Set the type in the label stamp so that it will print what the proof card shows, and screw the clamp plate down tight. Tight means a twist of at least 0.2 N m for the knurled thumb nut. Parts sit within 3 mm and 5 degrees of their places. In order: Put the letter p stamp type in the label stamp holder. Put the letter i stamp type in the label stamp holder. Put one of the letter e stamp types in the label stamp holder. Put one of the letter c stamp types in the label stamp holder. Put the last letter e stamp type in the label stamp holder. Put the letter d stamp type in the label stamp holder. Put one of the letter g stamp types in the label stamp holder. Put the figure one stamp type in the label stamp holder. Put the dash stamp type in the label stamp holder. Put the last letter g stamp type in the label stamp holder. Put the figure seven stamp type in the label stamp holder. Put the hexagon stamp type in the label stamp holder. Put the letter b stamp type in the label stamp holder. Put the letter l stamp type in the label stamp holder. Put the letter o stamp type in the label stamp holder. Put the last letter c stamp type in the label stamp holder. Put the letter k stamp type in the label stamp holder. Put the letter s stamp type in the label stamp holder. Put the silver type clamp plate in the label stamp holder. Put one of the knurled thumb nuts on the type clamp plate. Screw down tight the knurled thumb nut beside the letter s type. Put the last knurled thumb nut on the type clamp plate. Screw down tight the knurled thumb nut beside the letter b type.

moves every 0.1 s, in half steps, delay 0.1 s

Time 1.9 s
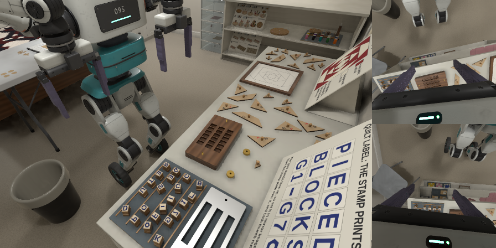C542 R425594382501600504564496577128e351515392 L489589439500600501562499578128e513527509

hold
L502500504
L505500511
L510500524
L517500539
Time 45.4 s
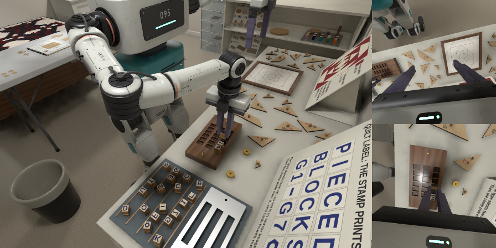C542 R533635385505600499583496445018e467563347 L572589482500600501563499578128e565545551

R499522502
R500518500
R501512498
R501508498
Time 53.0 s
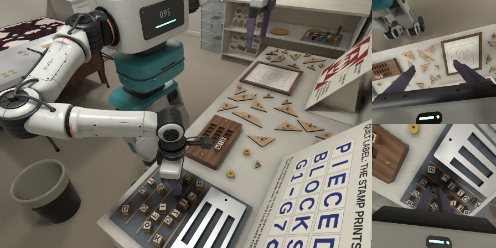C542 R491647339501600496485496401018e418564336 L572589482500600501563499578128e565544551

hold
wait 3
R500486500
R500470500
R500454500
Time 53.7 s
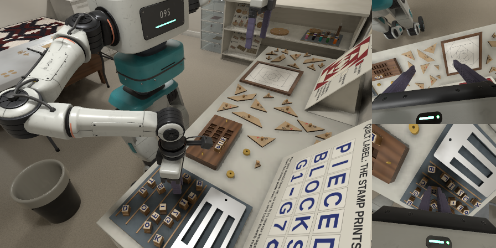C542 R491646339501600496485496401018e417563336 L572589482500600501563499578128e565544551

R499446502
R504454505499492502500
R512466514499484502500
R523482526500474500500
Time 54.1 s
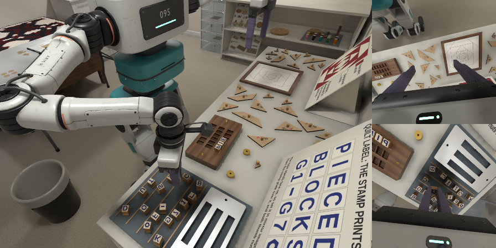C542 R492635339501600495488496401018e417560335 L572589482500600501563499578128e565544551

R533496540502466501500
R543502550500464500500e553500498
R550502557500464500500
R559498566501464498500
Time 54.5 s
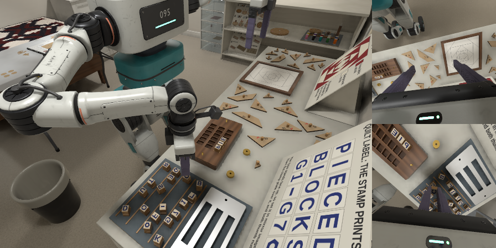C542 R499633347502600496511496401018e425560335 L572589482500600502563498578128e565545551

R561498570501464498500
R562500572500464500500
R559500573500464500500
R559498573501464498500
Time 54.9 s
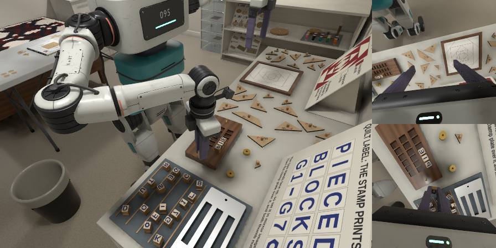C542 R513633363503600497539496408018e443561337 L572589482501600502563498578128e565545551

R558498570501464498500
R556500566501464498500
R551502560501464498500
R543502550500462497500
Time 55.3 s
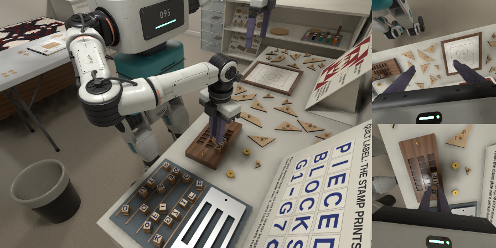C542 R526633379504600498563496422018e460562343 L572589482501600502563498578128e565545551

R535502541498464499500
R524504529500472500500
R516508516500480500500
R507512507501490498500
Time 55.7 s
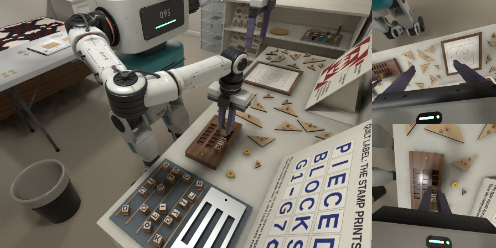C542 R534633388504600499581496441018e470563349 L572589482500600502563499578128e565545551

R503516502
R500520500
R500522500
R500520500
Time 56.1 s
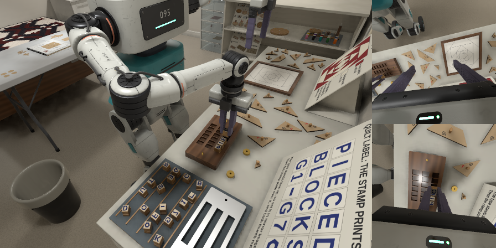C542 R535637389505600499583496445018e471564350 L572589482500600501563499578128e565545551

R500518500
R500514500
R500510500
hold
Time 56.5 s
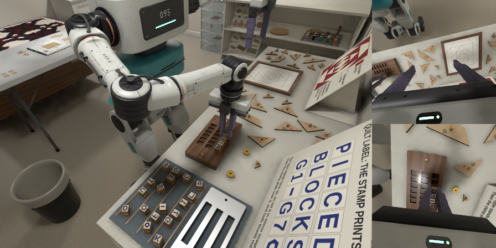C542 R536640389505600499583496445018e471566350 L572589482500600501563499578128e565545551

R498510499
hold
hold
R498516499
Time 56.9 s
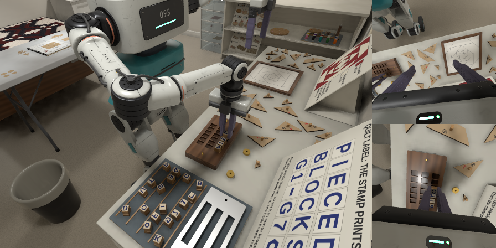C542 R536640390505600499583495445018e471566350 L572589482500600501563499578128e565545551

R498522499
R497522498
R497522498
hold
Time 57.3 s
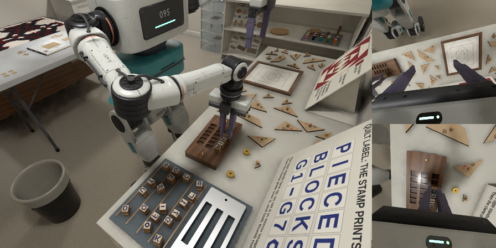C542 R536640390505600499583495445018e471566350 L572589482501600501563499578128e565545551

hold
hold
hold
hold
